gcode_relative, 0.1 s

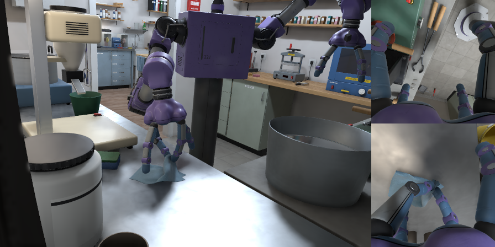R 625 -339 48, 19 15 -97, 74 62 24, 0, tips 0 -9 180, 116 0 177, -1 10 180, -115 0 177. L 444 406 299, 0 0 -100, 0 -100 0, 195, tips 0 110 179, 110 0 179, 0 -110 179, -110 0 179. Camera 1398 -534 414, -91 27 -31, 27 96 7

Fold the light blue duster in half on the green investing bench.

T1 G91 G1 X-5.1 Y-0.1 Z-1.1 A0.1 B0.0 C3.7 S0.4
